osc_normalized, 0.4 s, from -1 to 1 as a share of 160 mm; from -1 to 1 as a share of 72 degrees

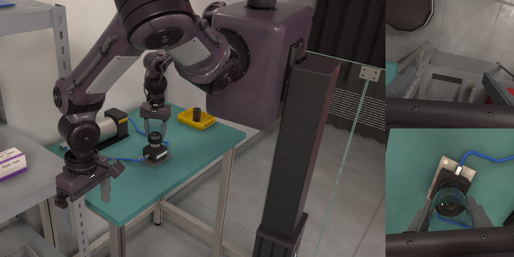R 467 -156 114, -1 0 -100, 93 36 -1, 55. L 239 439 257, 0 0 -100, 0 100 0, 110. Base. Camera -259 899 831, 41 -78 -47, -87 -50 6

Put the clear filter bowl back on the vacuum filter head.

[0.001, -0.002, -0.126, 0.001, -0.001, 0.230, 0.16, 0.000, 0.000, 0.000, 0.000, 0.000, 0.000, -1.00, 0.000, 0.000, 0.000]
